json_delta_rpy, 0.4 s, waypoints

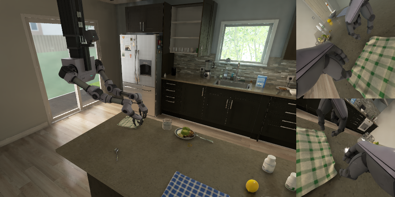R 688 -83 43, 0 1 -100, 74 67 1, 28, tips 15 26 124, 22 69 125, 5 68 125, -11 40 66, -27 38 59. L 674 65 49, 0 -1 -100, -86 52 -1, 28, tips 15 -25 124, 22 -68 125, 5 -69 125, -11 -40 66, -27 -38 59. Base. Camera 1274 -1295 852, -34 86 -37, 93 37 0

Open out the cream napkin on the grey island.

{"right": {"position": {"x": -7.3, "y": 6.7, "z": -2.0}, "rotation": {"roll": 0.0, "pitch": 0.0, "yaw": -4.0}, "grip": 0.33, "thumb": {"thumb_x": 0.0, "thumb_y": -2.0, "thumb_z": 0.0}, "index": {"index_x": 0.0, "index_y": 1.0, "index_z": 0.0}, "middle": {"middle_x": 0.0, "middle_y": 2.0, "middle_z": 0.0}, "ring": {"ring_x": -0.4, "ring_y": -0.1, "ring_z": -0.5}, "little": {"little_x": 0.1, "little_y": 0.4, "little_z": -0.7}}, "left": {"position": {"x": -1.6, "y": -1.8, "z": -8.1}, "rotation": {"roll": -0.5, "pitch": 0.0, "yaw": 0.1}, "grip": 0.32, "thumb": {"thumb_x": 0.0, "thumb_y": 1.0, "thumb_z": 0.0}, "index": {"index_x": 0.0, "index_y": -2.0, "index_z": 0.0}, "middle": {"middle_x": 0.0, "middle_y": -0.5, "middle_z": -0.1}, "ring": {"ring_x": -0.1, "ring_y": -0.1, "ring_z": 0.2}, "little": {"little_x": -0.4, "little_y": -0.4, "little_z": 0.0}}, "base": {"forward": 0.0, "left": 0.3, "turn_left": 0.0}}
